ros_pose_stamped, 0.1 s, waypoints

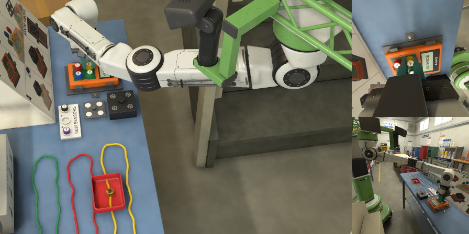R 930 204 57, 0 0 -100, -54 -84 0, 18. Base. Camera -173 918 1417, 44 -45 -78, -68 -73 4
pose: {position: {x: 0.9304, y: 0.2042, z: 0.0570}, orientation: {x: 0.960, y: -0.281, z: -0.001, w: 0.000}}
gripper: {position: 0.0184}
base: {forward: 0.0000, left: 0.0000, turn_left: 0.000}

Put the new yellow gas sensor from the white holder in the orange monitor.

pose: {position: {x: 0.9305, y: 0.2043, z: 0.0556}, orientation: {x: 0.960, y: -0.279, z: 0.002, w: -0.002}}
gripper: {position: 0.0264}
base: {forward: 0.0005, left: 0.0001, turn_left: 0.000}
